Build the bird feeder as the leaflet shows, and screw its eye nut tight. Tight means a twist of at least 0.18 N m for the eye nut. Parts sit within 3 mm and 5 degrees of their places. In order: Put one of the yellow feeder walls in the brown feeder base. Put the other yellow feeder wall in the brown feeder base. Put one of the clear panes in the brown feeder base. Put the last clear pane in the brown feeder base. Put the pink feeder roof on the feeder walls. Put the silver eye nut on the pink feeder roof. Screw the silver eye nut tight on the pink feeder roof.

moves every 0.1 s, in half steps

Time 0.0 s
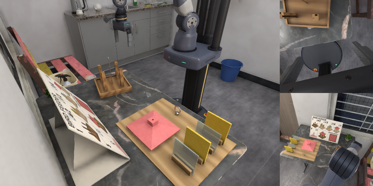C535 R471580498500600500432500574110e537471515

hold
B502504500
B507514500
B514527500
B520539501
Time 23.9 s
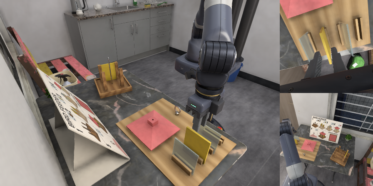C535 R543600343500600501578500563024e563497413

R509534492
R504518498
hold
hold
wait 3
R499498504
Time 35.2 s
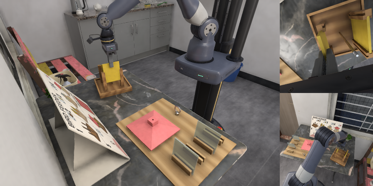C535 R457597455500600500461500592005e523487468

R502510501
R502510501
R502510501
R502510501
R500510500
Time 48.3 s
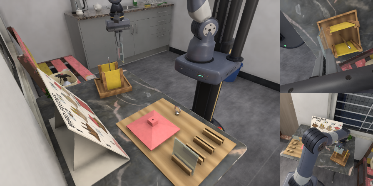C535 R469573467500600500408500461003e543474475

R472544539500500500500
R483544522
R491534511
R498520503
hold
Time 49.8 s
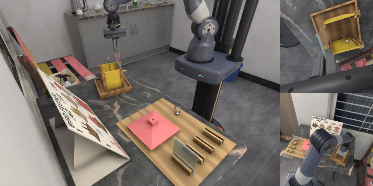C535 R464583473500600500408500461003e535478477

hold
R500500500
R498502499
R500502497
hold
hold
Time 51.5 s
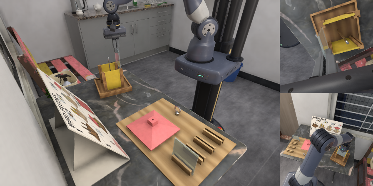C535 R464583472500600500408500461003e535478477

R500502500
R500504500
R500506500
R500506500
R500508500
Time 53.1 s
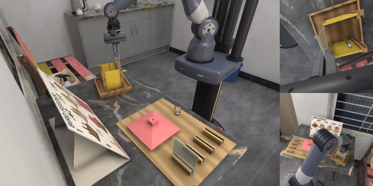C535 R464590472500600500408500461003e531480477

R502510501
R502512501
R500512500
R500510500
R500508500
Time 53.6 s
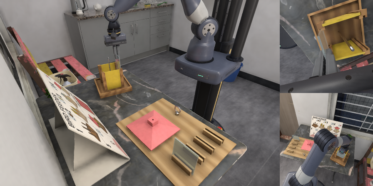C535 R464593472500600500408500461003e530481477

R500510500
R500510500
R500510500
R500510500
R500512500
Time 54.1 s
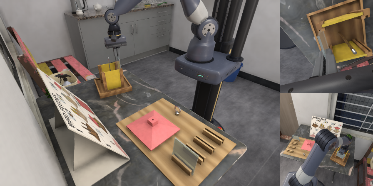C535 R464596472500600500408500461003e528482477

R500510500
R500510500
R500510500
R500512500
R500510500
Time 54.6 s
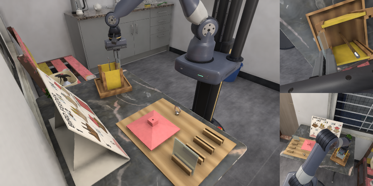C535 R464599472500600500408500461003e526484476

R500510500
R501510498
R501512498
R500512500
R500510500
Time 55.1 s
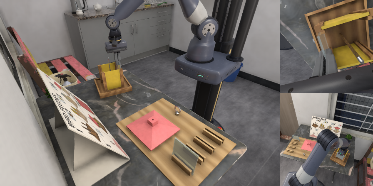C535 R464602472500600500408500461003e525485476

R500510500
R500510500
R500510500
R498510499
R498510499
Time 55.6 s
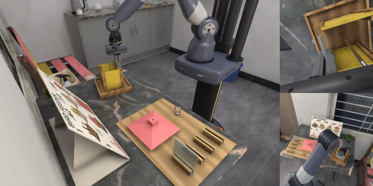C535 R464605472500600500408500461003e523486476

R498510499
R498510499
R498510499
R498510499
R498508499
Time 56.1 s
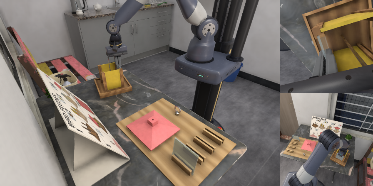C535 R464608472500600500408500461003e522488476

R497506500
R497504500
R497504500
R498504499
R500500500
hold
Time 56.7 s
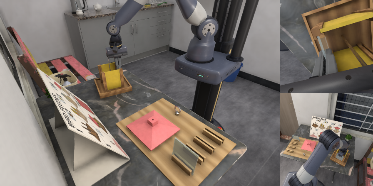C535 R464609472500600500408500461003e521488476

hold
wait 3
R498500499500500500521
hold
R500500500
hold
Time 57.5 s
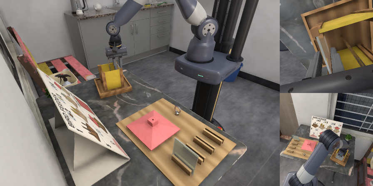C535 R463609472500600500408500461024e521488476

hold
hold
hold
R503476500
R503450500
R503426500
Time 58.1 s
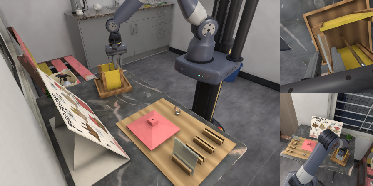C535 R464604472500600500408500461024e524486476

R505414494
R519422469
R533442442
R540472422500498500500
R544492415500494500500
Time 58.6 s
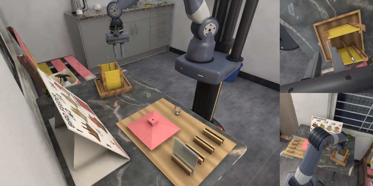C535 R470587461500600500408500461024e536477472

R545502411500494500500
R543504409498494499500
R543506409498494499500
R543506409500494500500
R545506411500494500500
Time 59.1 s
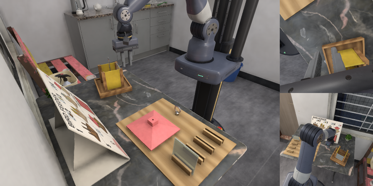C535 R481589436500600501410500456024e541476462

R545506411498494499500
R545506411497494500500
R545504411499494502500
R545504411500494500500
R542504411498494499500
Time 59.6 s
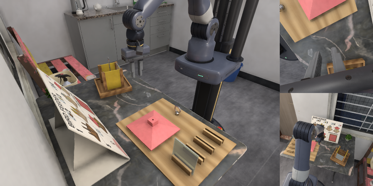C535 R493590412499600501413500451024e545477451

R542504411498494499500
R543504412498494499500
R542502411498494499500
R540500410500494500500
R539500411500494500500
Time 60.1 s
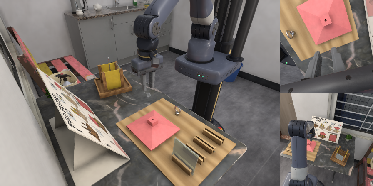C535 R505591387500600501416500446024e548482439

R539502411497494500500
R541506415497494500500
R543508412500494500500
R545508411500494500500
R544506408498494499500
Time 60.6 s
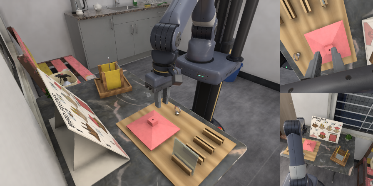C535 R516593363499600501419500441024e552489425

R545506411498494499500
R541508415498494499500
R541514418
R538524423499498502500
R528538441499498502500
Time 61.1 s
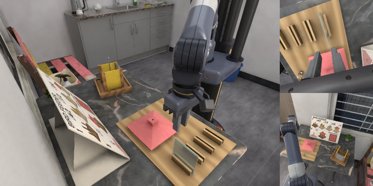C535 R527597339499600501422500438024e555503411

R520548462
R512544479
R506532489
R502516497
R502504501
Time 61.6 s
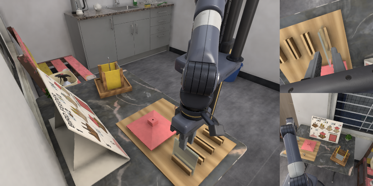C535 R531607332499600501422500438024e556511405

hold
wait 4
R499498504
hold
hold
hold
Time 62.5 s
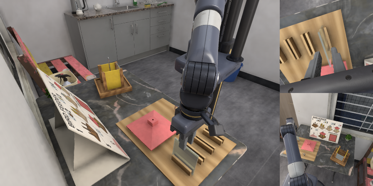C535 R530607333499600500422500438024e556511405

R499512502500500500492
R499526502
R500532500
R500528500498500499500
R502518501
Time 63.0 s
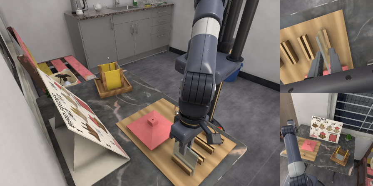C535 R530614332500600500422500437016e555515403

hold
hold
R500496503500500500484
hold
hold
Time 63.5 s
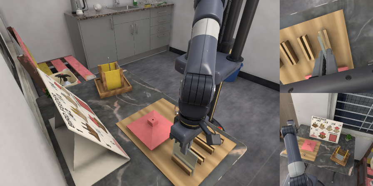C535 R531614332500600500422500437003e555515403

hold
hold
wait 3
R502474501
R502448501
R499422504
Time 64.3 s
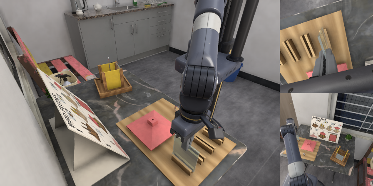C535 R531607332500600500422500437003e556512404

R494408511
R485404526
R473414545
R455434567500502500500
R445456579500504500500
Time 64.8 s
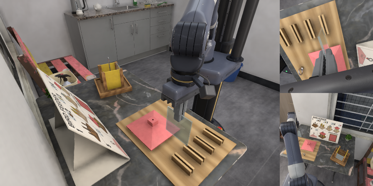C535 R523586343500600500421500438003e555498414

R441472586500506500500
R442482587502506501500
R444484588502508501500
R442484590500508500500
R441486588500508500500
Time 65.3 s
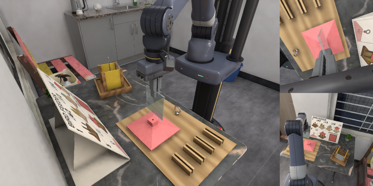C535 R507582366500600500417500444003e550487429

R441488588500506500500
R442486587500506500500
R442484587502508501500
R442484584502508501500
R440486583500506500500
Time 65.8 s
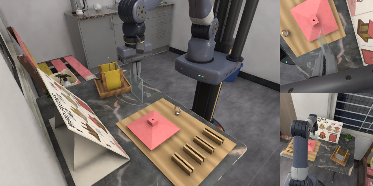C535 R491578389500600500414500449003e545482441

R441488586500506500500
R444488588502508501500
R442490590502508501500
R441490586500508500500
R442488584500506500500
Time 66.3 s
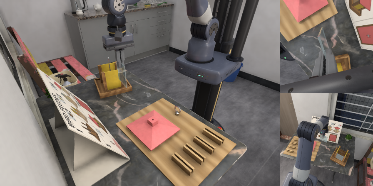C535 R475576412500600500411500455003e540480452

R445486584502506501500
R443484585502508501500
R439484587500508500500
R439488587500506500500
R441490586502504501500
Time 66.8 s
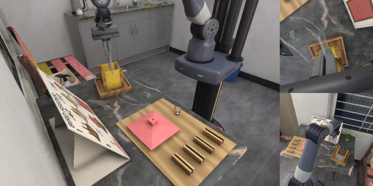C535 R459572435500600500408500461003e533481461

R441488586502504501500
R444488588
R445492586
R447502580
R457524565
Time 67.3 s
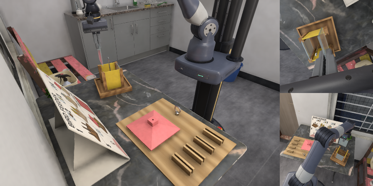C535 R443571457500600500408500462003e524486469

R474542546
R486544527
R493536515
R497522508
R500512503
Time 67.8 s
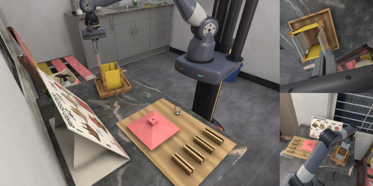C535 R440581463500600500408500462003e518491472

R503506500
R503504500
hold
hold
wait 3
R504498498
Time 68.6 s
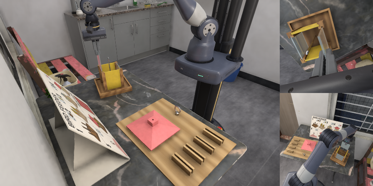C535 R440582462500600500408500462003e518491472

hold
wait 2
R502500501
R502502501
R500504500
R500504500
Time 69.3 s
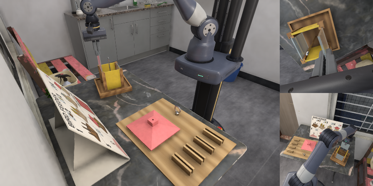C535 R440583462500600500408500462003e518492472

R503502500
R503502500
R503504500
R502508501
R502508501
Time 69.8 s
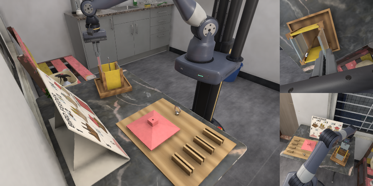C535 R440584462500600500408500462003e518492472

R503508500
R503510500
R502510501
R502510501
R503510500
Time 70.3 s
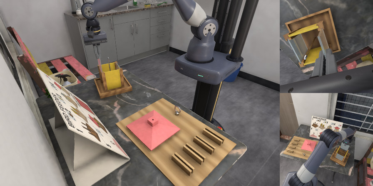C535 R440587462500600500408500462003e517493472

R503510500
R501510498
R501510498
R501510498
R503510500
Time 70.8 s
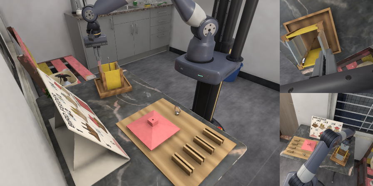C535 R440590462500600501408500462003e516494471

R503510500
R503508500
R502508501
R502510501
R503510500
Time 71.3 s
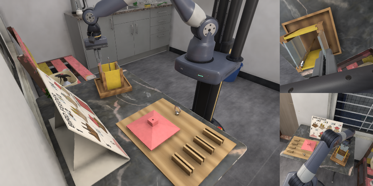C535 R440593462500600501408500462003e515495471

R503510500
R503510500
R503510500
R500508500
R500508500
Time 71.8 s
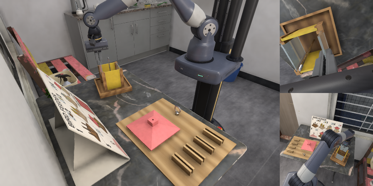C535 R440596462500600501408500462003e514496471

R503508500
R503510500
R503510500
R501508498
R501508498
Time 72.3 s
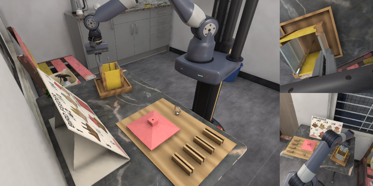C535 R440599462500600501408500462003e513497471

R503510500
R503510500
R503510500
R502510501
R502510501
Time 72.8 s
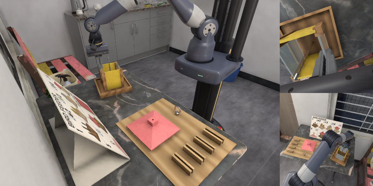C535 R440602462500600501408500462003e512499471

R502510501
R503510500
R503510500
R502510501
R502510501
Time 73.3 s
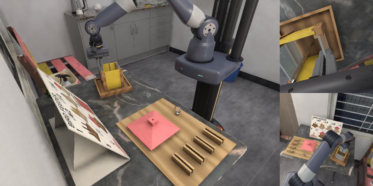C535 R440605462500600500408500462003e511500471

R502510501
R502508501
R502504501
R502502501
R502504501
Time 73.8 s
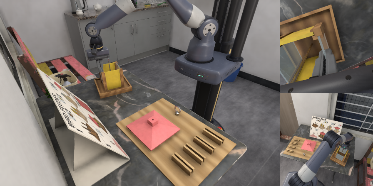C535 R440608462500600500408500462003e510501471

R500504500
R500502500
hold
hold
R502502501500500500521
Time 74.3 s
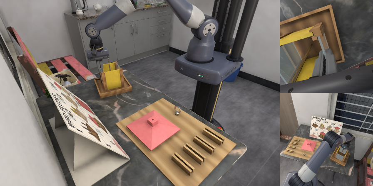C535 R440608462500600500408500462003e509502471

hold
hold
hold
hold
hold
R501476498
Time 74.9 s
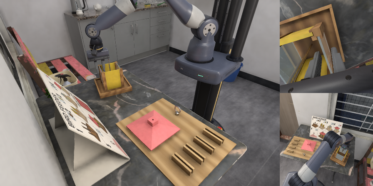C535 R440609462500600500408500462024e509502471

R501450498
R504426495
R507416488
R526430464
R547456443500498500500
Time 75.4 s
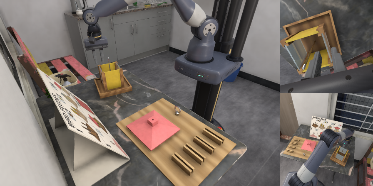C535 R442592458500600500408500462024e516493470

R560486430500496500500
R564504425500494500526
R563512423500492500500
R563514423500490500500
R563514423498492499500
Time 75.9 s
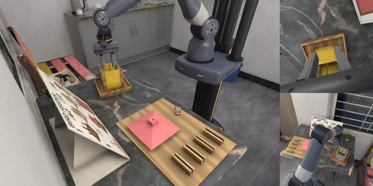C535 R459592438499600501410500456042e526487461

R563514423498492499500
R560512423500492500500
R559512422500492500500
R559512422498492499500
R560512423498490499500
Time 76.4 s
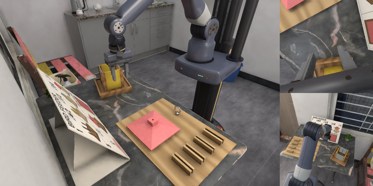C535 R475596417500600501414500450050e533485451

R563512423500490500500
R562512424500492500500
R562512424498492499500
R561514426498492499500
R562516424500492500500
